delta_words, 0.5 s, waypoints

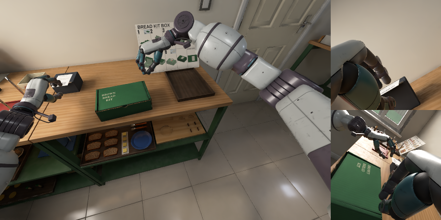R -93 319 566, -31 95 -4, -94 -31 -14, 0, tips 21 48 153, 29 68 155, 6 69 155. L -533 388 505, -12 60 79, 9 80 -59, 28, tips 21 -34 153, 30 -82 154, 6 -82 154. Base. Camera 1324, 0 73 68, 100 0 0

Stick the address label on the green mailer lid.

R right 2 away 3 ccw 1 close 1t503529488i499480491m501488495 L left 8 down 4 tipaway 2 ccw 5 tipleft 1 open 1t500501500i500500500m500500500 B500500500
